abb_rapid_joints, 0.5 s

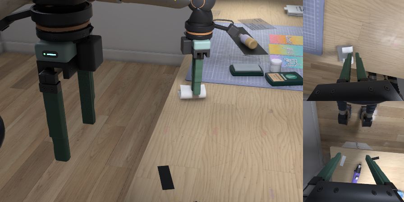R joints 105 15 -87 104 -74 92 -90, 347 -2 950, 0 0 -100, 0 100 0, 80. L joints 67 68 -70 76 -98 87 27, 455 482 796, -1 0 -100, 34 -94 0, 12. Torso joints 258. Camera 548 -410 1231, -20 86 -47, 97 23 -1
T_ROB_R: MoveAbsJ [105.0,14.6,-87.4,104.3,-74.4,92.4,-89.6], vmax, fine, tool0;
T_ROB_R: g_MoveTo 80.0;
T_ROB_L: MoveAbsJ [67.5,67.7,-70.0,75.9,-97.7,87.4,26.6], vmax, fine, tool0;
T_ROB_L: g_MoveTo 12.2;
Set_torso [257.6];

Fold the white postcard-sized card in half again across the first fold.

T_ROB_R: MoveAbsJ [105.0,14.5,-87.4,104.2,-74.4,92.4,-89.6], vmax, fine, tool0;
T_ROB_L: MoveAbsJ [65.5,68.9,-70.2,73.5,-97.2,85.0,23.1], vmax, fine, tool0;
